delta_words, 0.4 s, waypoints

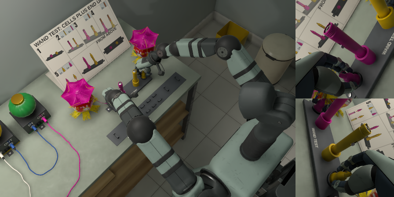R -56 1153 793, 0 100 0, -99 0 14, 17, tips 13 23 105, 20 53 106, 6 54 106, -8 34 55. L -193 1152 647, 0 100 0, 53 -1 -85, 16, tips 12 -24 105, 21 -53 106, 5 -53 106, -8 -34 55. Base. Camera 2010, -3 87 50, 100 3 0

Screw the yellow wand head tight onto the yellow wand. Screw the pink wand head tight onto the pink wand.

R left 1 close 17t501514496i499494498m499494497r500500497 L right 0 close 16t501485495i498509497m500509496r500500497 B500500500
